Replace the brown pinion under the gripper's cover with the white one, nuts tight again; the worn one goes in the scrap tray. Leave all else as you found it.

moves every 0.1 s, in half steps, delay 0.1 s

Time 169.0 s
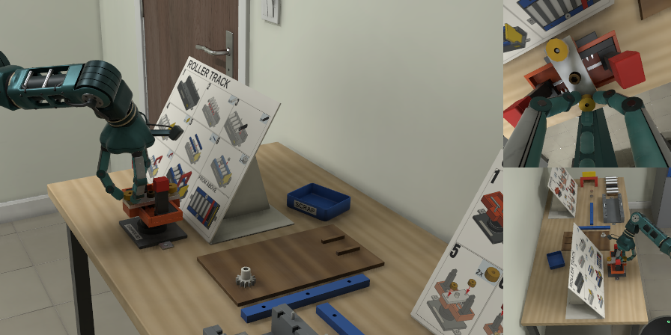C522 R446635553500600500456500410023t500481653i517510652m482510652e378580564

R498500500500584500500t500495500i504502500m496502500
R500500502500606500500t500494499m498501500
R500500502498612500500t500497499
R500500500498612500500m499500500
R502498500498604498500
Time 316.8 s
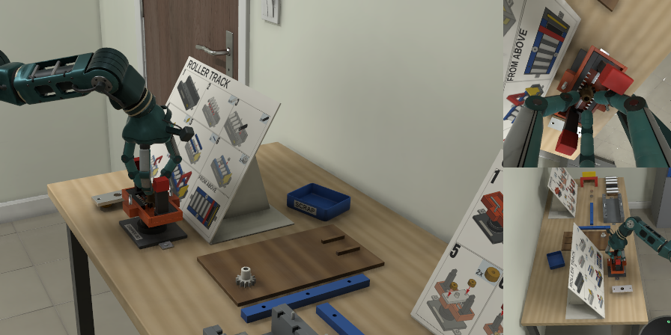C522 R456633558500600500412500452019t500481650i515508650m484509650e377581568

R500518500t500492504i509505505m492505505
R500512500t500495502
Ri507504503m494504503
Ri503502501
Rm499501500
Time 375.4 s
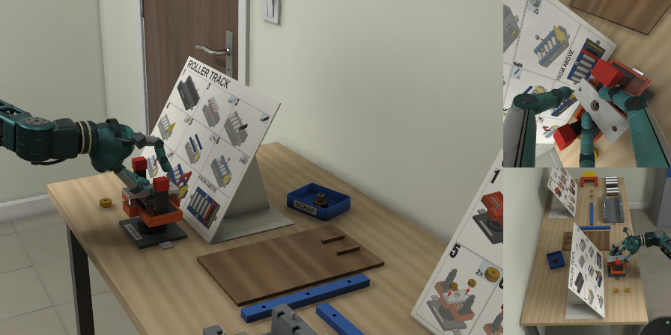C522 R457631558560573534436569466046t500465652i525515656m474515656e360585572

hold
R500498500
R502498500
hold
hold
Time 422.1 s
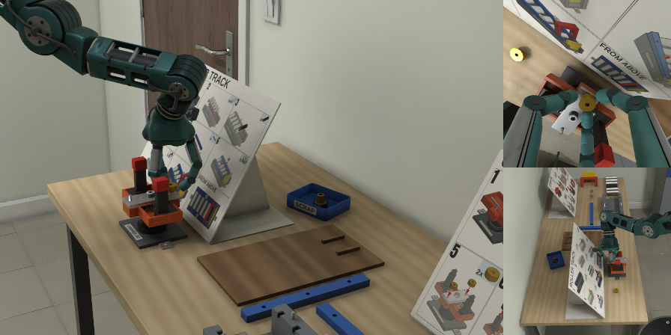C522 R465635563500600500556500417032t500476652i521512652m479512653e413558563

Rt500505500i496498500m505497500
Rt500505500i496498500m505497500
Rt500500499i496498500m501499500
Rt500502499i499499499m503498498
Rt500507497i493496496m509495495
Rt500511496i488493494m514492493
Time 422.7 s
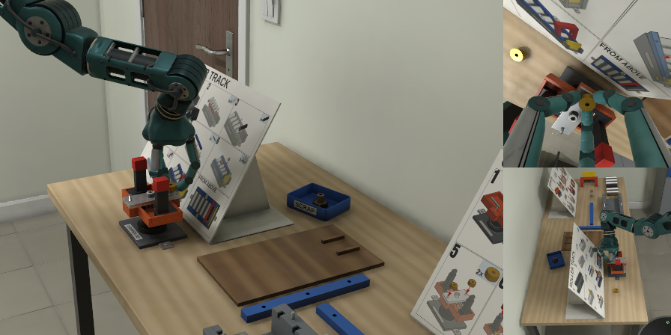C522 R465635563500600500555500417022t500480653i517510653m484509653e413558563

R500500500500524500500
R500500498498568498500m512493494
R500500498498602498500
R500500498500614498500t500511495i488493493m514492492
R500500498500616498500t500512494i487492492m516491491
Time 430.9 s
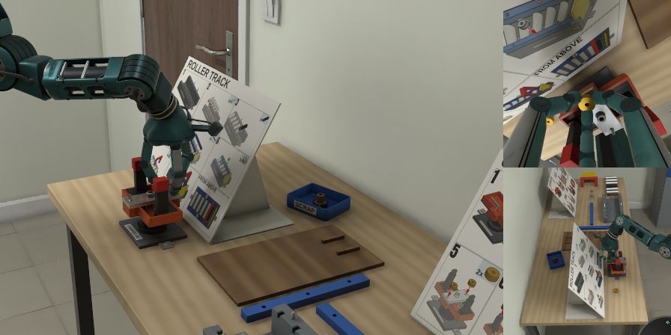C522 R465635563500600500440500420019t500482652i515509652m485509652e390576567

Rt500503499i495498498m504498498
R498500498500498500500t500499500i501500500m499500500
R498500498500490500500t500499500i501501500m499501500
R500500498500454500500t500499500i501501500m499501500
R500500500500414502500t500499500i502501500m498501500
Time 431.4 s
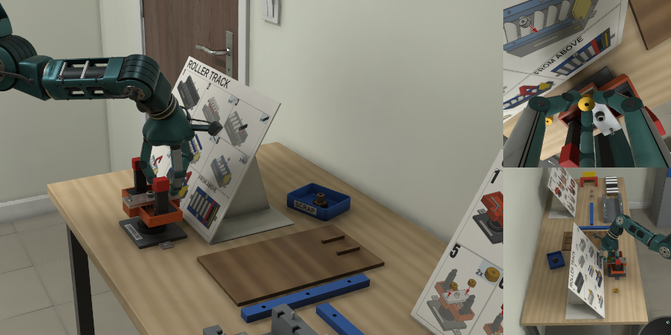C522 R465635563500600500443500418023t500479653i517510653m483510652e391576566

R500500500500390502500t500497499i504503500m496502500
R502500500500386500500t500496499
R502498500500386500500t500497500
R500498502500394502500t500499500
R499498504502430502500
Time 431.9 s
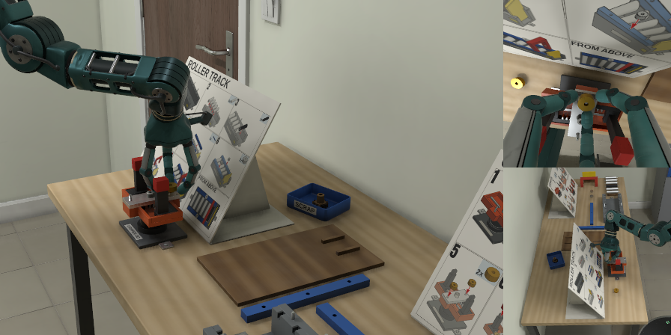C522 R465635562501600499527499404032t500475652i521512653m480512652e406565563

R500498502
R500498500500496500500
hold
hold
hold
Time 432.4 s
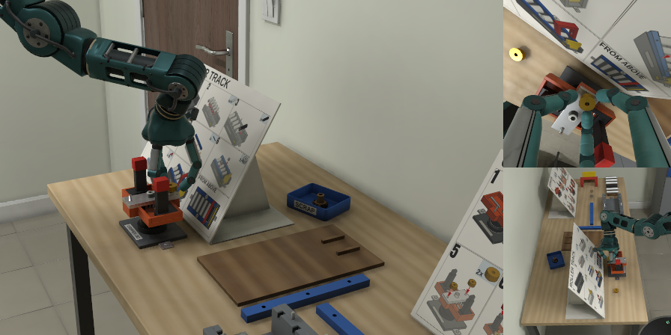C522 R465635563500600500555500417032t500475652i521512653m479512652e413559563

hold
R500502500
R502502500
hold
hold
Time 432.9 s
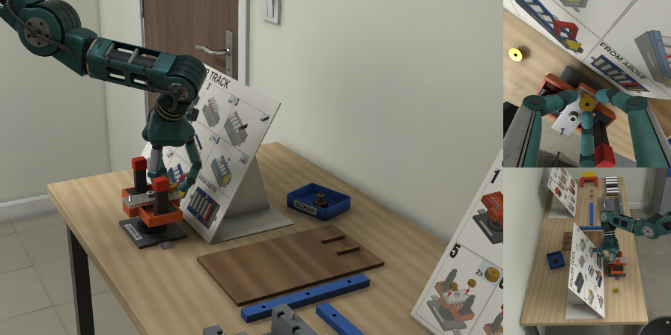C522 R465635563500600500555500417032t500475652i521512653m479512652e413559563

hold
Rt500504500i495497499m503498500
hold
Rt500504500m503498500
Rt500504500i496498500m504498500
Rt500504500i496498500
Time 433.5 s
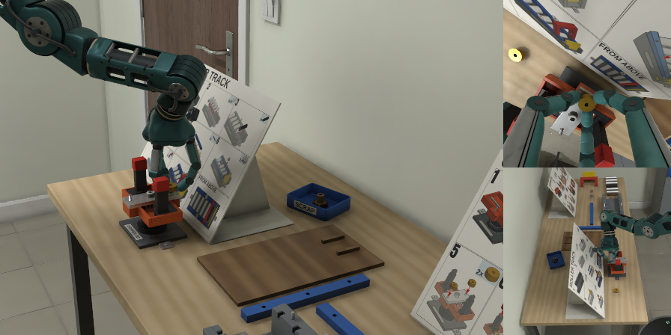C522 R465635563500600500555500417024t500479652i517510652m482510652e413558563

Rt500501500i499500500m500500501
Rt500504498i494497497m506497497
Rt500509495i488493493m512493493
Rt500513494i484491491m516491491
hold
R498500500500524500500
R498500500500568500500
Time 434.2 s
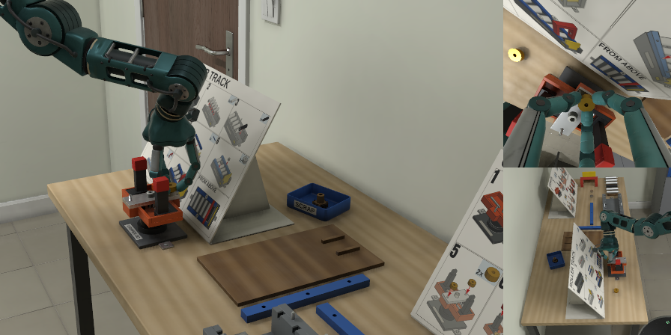C522 R465635563500600500555500417019t500481652i515509652m484509652e413558563

R498500500500602500500
R498500500500616498500
R500500500500616498500
R500500502500616498500
R500498502500592498500
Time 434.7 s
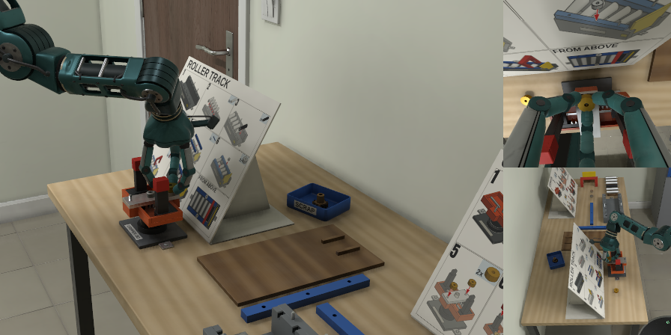C522 R465635563500600499478499403019t500481652i515509652m485509651e398571564

R500498502500548498500
hold
hold
hold
Rt500506497i493496496m507496496
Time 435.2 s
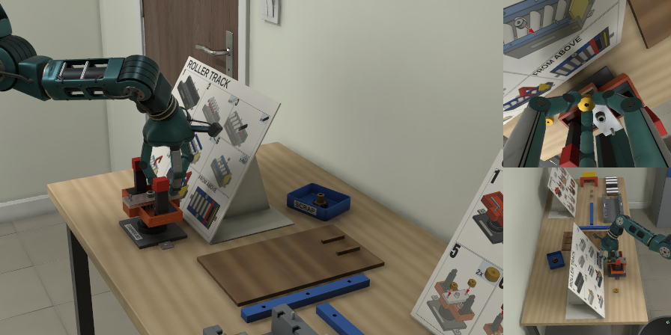C522 R465635563500600500440500420019t500481652i515509652m484509651e390576567

R500500500500498500500t500501500i499500500m501500500
Rt500499500i501500500m499500500
R500500500500490500500t500498500i501501500m499501500
R500500500500452500500t500498500i501501500m499501500
R500500500500412502500t500497500i502501500m498501500
R502500500500392502500i502501500m498501500
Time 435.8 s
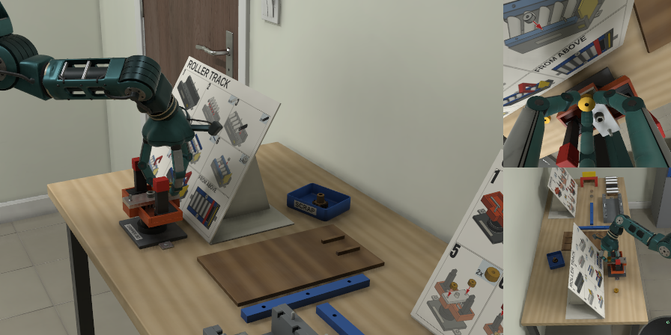C522 R465635563500600500451500413024t500479652i518510652m483510652e392575566

R502500502500386500500
R502500500500384500500t500499500i502501500m498501500
R500498500500392502500i502501500
R498496502502430502500t500499500
Rm499501500
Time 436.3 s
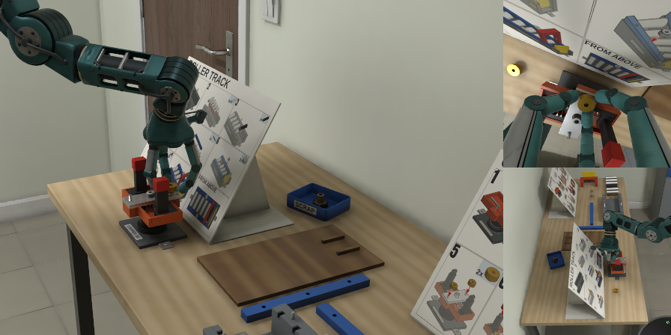C522 R465635563501600499545499411030t500476652i520512652m480512652e410561563

R500500500500496500500
hold
hold
R500500502t500503500i498499500m502499500
Rt500505500i496498500m503498500
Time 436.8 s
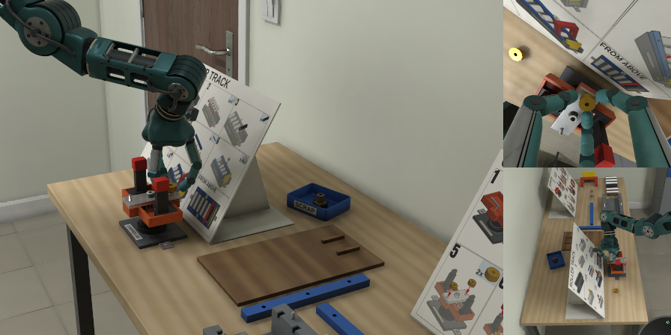C522 R465635563500600500556500417032t500476652i521512652m479512652e413558563

hold
Rt500505500i496498500m503498500
Rt500505500i496498500m503498500
Rt500499500i498499500m503498500
R500500498500508500500t500502499i498499499m501500500
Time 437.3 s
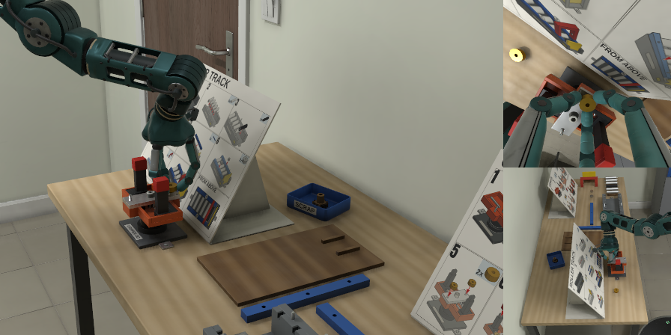C522 R465635563500600500556500417022t500481653i517510653m483510652e413559563

R500502498500546500500t500507497i492495496m506496497
R500502498500588500500t500513494i486492492m512493493
R498500498500610500500t500515493i484491491m516491491
R498500498500616500500
R498500498500618498500m515491492
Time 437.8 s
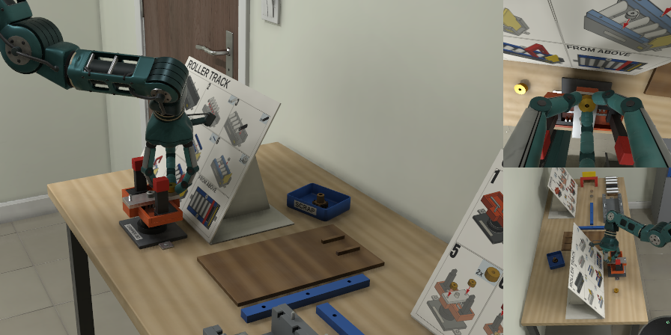C522 R465635563500600500509500400019t500482652i515509652m484509652e404567563

R498498500500610498500
R498498500500572498500t500513494
R498498500500530498500
hold
hold
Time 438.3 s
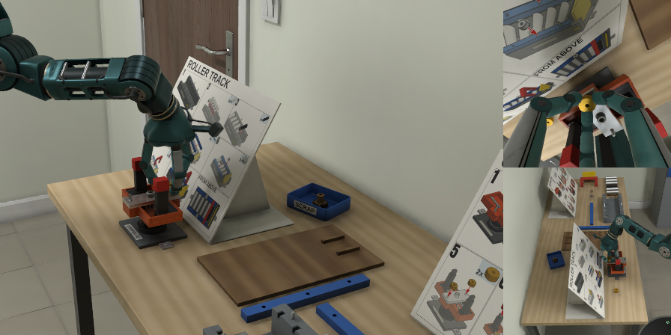C522 R465635563500600500440500420019t500483652i515509652m484509652e391576567

Rt500510496i489493494m511493494
Rt500503498i496498498m504498498
R498500500500498500500t500499500i501500500m499500500
R498500500500490502500t500499500
R498500500500454502500t500499500i501501500m499501500
R498500500500414500500t500498500i502501500m498501500
R500500498500390500500t500497500i503502500m496502500
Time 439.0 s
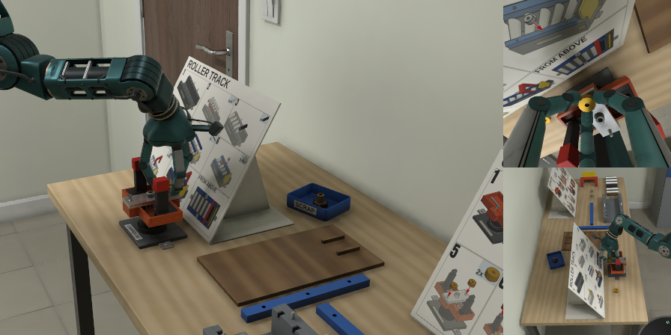C522 R465635563500600500451500413024t500480653i517510652m483510652e393574566

R502498500500384500500m498501500
R502498502500386502500t500497500
R500498502502394502500
R500498502502430502500i501501500m499501501
hold
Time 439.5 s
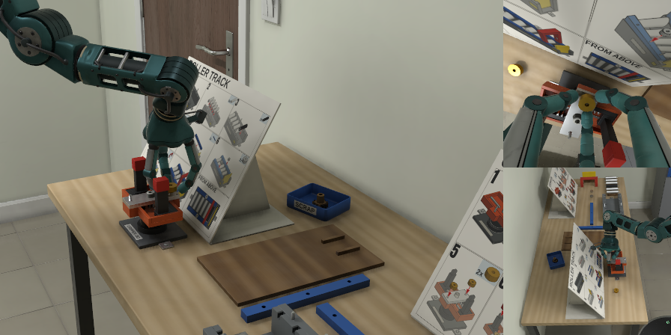C522 R465635563500600500545500410030t500476653i520512652m480512652e410561563

R500500500500496500500
R500498500
hold
hold
Rt500503500i498499500m503498500
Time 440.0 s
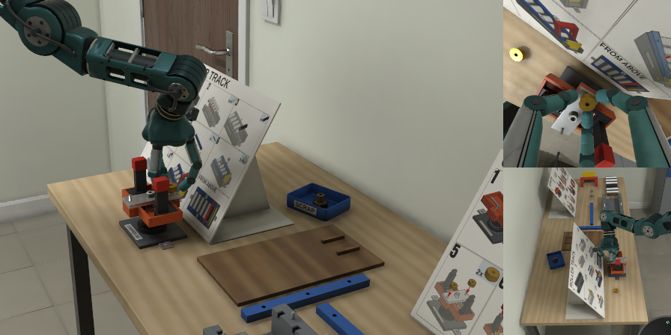C522 R465635563500600500555500417032t500475653i521512652m479512653e413558563

Rt500505500i496498500m505497500
Rt500505500m505497500
Rt500505500i496498500m505497500
Rt500505500i496498500m501499499
Rt500501500i499499500m503498499
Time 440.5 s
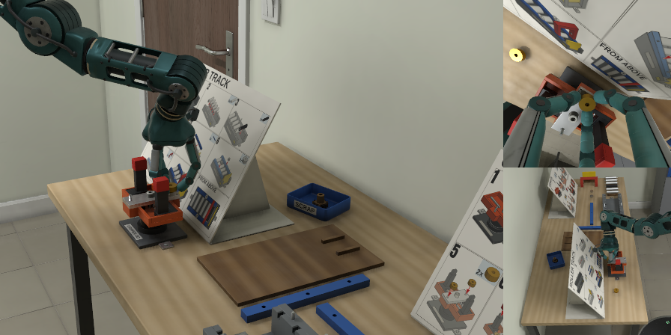C522 R465635563500600500555500417023t500481653i518510653m483510653e413558563

Rt500506497i493496496m509495495
Rt500509495i488493493m514492493
R500500500500508500500
R500500500498546500500t500509496
R500500500498586498500
R500500500500610498500t500510495m513492493
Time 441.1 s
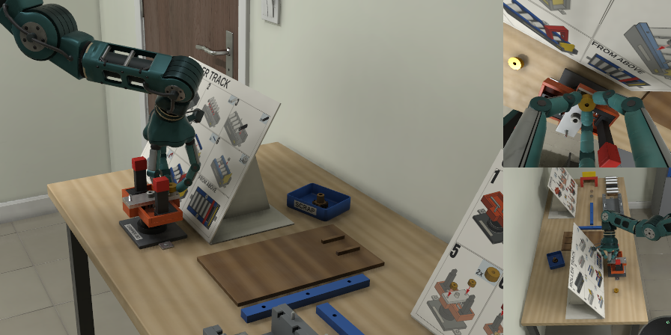C522 R465635563500600499537499407020t500482652i516509652m484509653e411560563

R500500500500616498500t500511495i488493494m515491492
R500500500500618498500t500512494i486492492m516490491
R500500500500610498500t500513494i485491492m517490491
R500500500502570498500
R500498500500528498500
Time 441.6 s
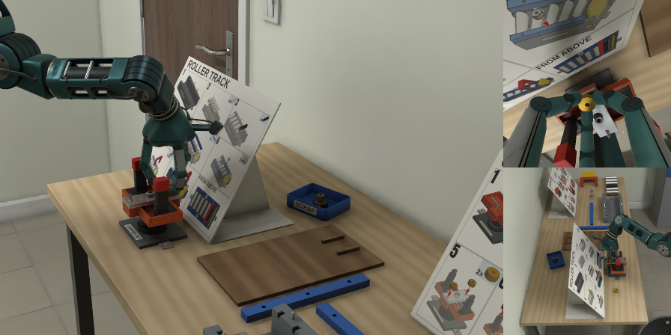C522 R465635563500600500444500417019t500482652i516509652m484509652e393575566

Rt500511495i487493493m514491492
R502500500500500500500t500509496i490494495m512493494
hold
Ri489494495
Rt500508497i491495496m510494495
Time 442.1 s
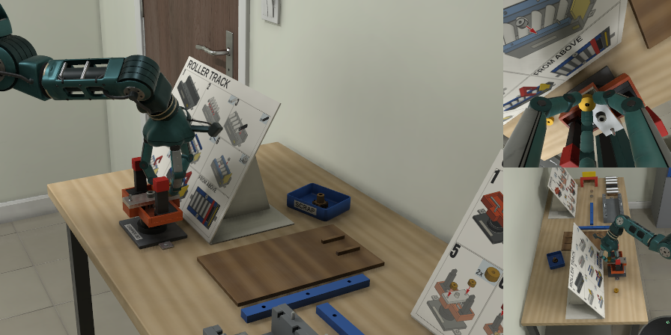C522 R465635563500600500440500420020t500482652i516509652m484509653e391576567

Rt500503499i497498499m504498499
R500500500500498500500t500499500i501500500m499500500
Rt500499500
R500502500500490500500t500498499i501501499m499501499
R500502500498452500500t500498500i502501500m498501500
R500500500498412500500t500496500i504502500m496502500
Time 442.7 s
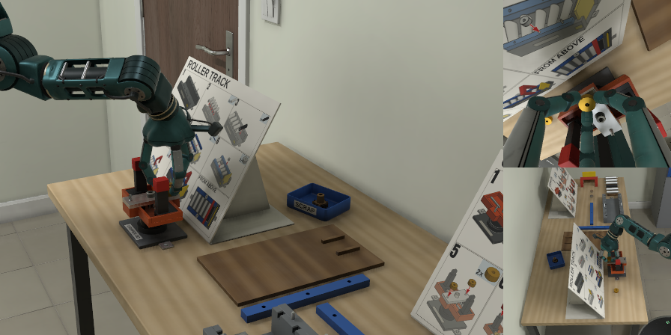C522 R465635563500600500445500417024t500480652i518510652m482510653e391576567

R502500500500390502500
R502500500502388502500i502501500
R500500500502386502500t500499500
R498498500502394502500
R498498502500430500500m498501500
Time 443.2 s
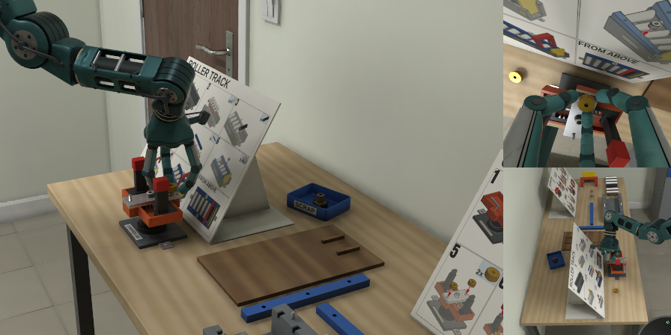C522 R465635563500600500537500407031t500476652i521512652m480512652e407564563

R500498502500472500500
hold
Rm501500500
Rt500503500i498499500m503499500
Rt500505500i496498500m504498500
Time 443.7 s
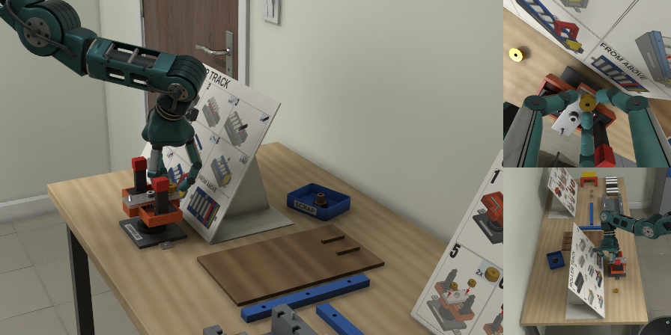C522 R465635563500600500555500417032t500476652i521512652m478512652e413559563

Rt500505500m504497500
Rt500505500i496498500m504497500
Rt500499500i496498500m504497500
Rt500499500i496498500m505497500
Rt500505498i497498498m504498498
Rt500511496i491495495m510494494
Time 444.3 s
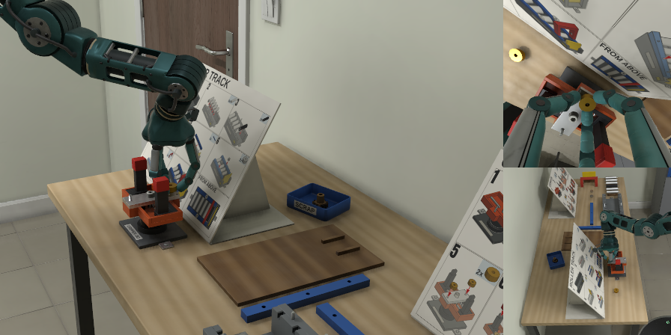C522 R465635563500600500555500417023t500479653i517510653m484509653e413558563

Rt500515494i485491491m515491491
Rt500514494i484491491m516491491
R500500500500506500500i484491491m516491491
R502500498500544500500
R502500498500588500500
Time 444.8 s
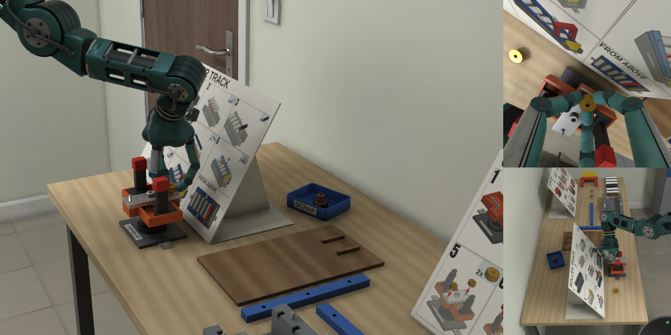C522 R465635563500600500552500414019t500482652i516509652m485509652e413559563

R500500498500612498500
R500500498498618498500
R500500498500618498500
R500500498500610498500
R500498500500572498500
